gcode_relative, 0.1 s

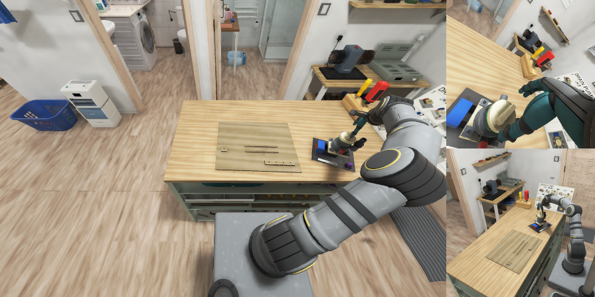R 486 -412 185, 0 0 -100, 78 -62 0, 77, tips 13 -5 104, 20 83 105, 6 86 106. Base. Head 0 53. Camera 14 158 675, 60 0 -80, 0 -100 0

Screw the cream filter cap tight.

G91 G1 X-0.2 Y0.1 Z-1.9 A0.0 B0.0 C3.8 S74.0
M100 (thumb) 0.2 1.1 0.5
M100 (middle) 0.0 -1.3 -0.1
